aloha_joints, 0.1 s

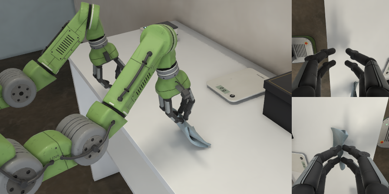R joints -18 24 46 56 114 150 -46, 624 -40 1002, 23 0 -97, -97 0 -23, 0, tips 18 -3 147, 18 11 148, -18 8 147, -18 -8 147. L joints 10 -12 86 52 121 150 -70, 535 268 995, 21 0 -98, 98 0 21, 25, tips 19 20 147, 18 -20 146, -18 -20 147, -18 20 147. Torso joints 686. Camera 187 -792 1599, 34 78 -52, 89 -44 -7
[0.174, -0.217, 1.499, 0.911, 2.108, 2.613, -1.228, 0.20, 0.019, 0.020, 0.147, 0.018, -0.020, 0.146, -0.018, -0.020, 0.147, -0.018, 0.020, 0.147, -0.314, 0.424, 0.800, 0.986, 1.987, 2.617, -0.800, 0.00, 0.018, -0.003, 0.147, 0.018, 0.011, 0.148, -0.018, 0.008, 0.147, -0.018, -0.008, 0.147, 0.686]

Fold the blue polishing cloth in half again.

[0.174, -0.215, 1.496, 0.911, 2.109, 2.611, -1.226, 0.20, 0.019, 0.021, 0.147, 0.018, -0.021, 0.147, -0.018, -0.020, 0.147, -0.018, 0.021, 0.147, -0.357, 0.187, 0.806, 1.285, 2.025, 2.500, -0.693, 0.00, 0.018, 0.008, 0.142, 0.018, -0.007, 0.140, -0.018, -0.008, 0.140, -0.018, 0.008, 0.140, 0.686]
